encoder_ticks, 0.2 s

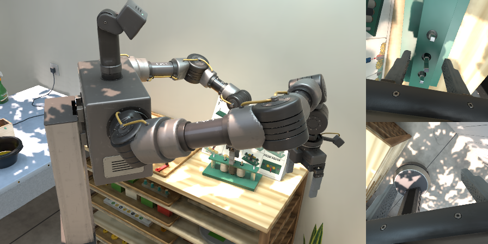R joints 120 42 -115 97 -84 22 141, 533 -353 373, 0 0 -100, 0 -100 0, 110. L joints 85 15 -113 73 -65 2 103, 583 171 102, 0 0 -100, -72 -69 0, 55. Torso joints 901. Base. Camera -66 -1075 1029, 27 84 -47, 95 -30 2
3416,2524,739,3150,1098,2293,3656,110,3019,2223,760,2881,1307,2074,3223,55,901,0,0,2048

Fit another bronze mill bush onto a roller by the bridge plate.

3417,2524,740,3151,1097,2293,3658,110,3056,2260,783,2954,1270,2074,3250,52,901,0,0,2048
